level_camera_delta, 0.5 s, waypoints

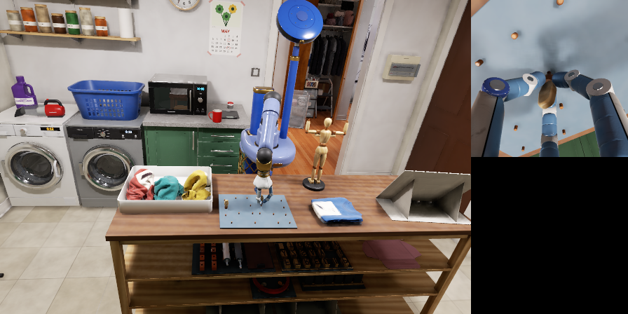R 187 818 1187, 5 100 -1, 53 -3 -85, 10, tips 0 -14 145, 11 6 145, -11 6 145. Base. Camera 860, 3 44 90, 100 -7 0

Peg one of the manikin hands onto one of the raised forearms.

R500474500500500500490t500505498i494497497m506496497 B500500500
